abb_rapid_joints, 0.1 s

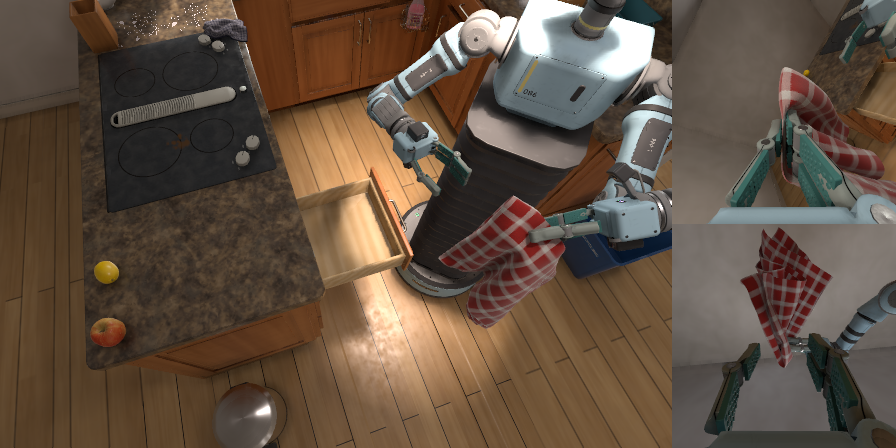R joints 20 38 123 93 -45 -29, 452 -140 1334, 57 81 9, -82 58 0, 60. L joints 68 0 90 54 -96 106, 552 24 1426, 50 -81 -31, -62 -8 -78, 3. Torso joints 503. Camera 923 -159 1970, -39 -20 -90, -45 89 0
T_ROB_R: MoveAbsJ [19.7,38.0,122.6,93.5,-45.1,-28.8], vmax, fine, tool0;
T_ROB_R: g_MoveTo 59.9;
T_ROB_L: MoveAbsJ [68.1,-0.3,90.4,54.0,-96.1,106.5], vmax, fine, tool0;
T_ROB_L: g_MoveTo 3.3;
Set_torso [502.6];

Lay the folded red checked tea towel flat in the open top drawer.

T_ROB_L: MoveAbsJ [68.0,-0.3,90.4,54.0,-96.1,106.4], vmax, fine, tool0;
T_ROB_L: g_MoveTo 0.0;
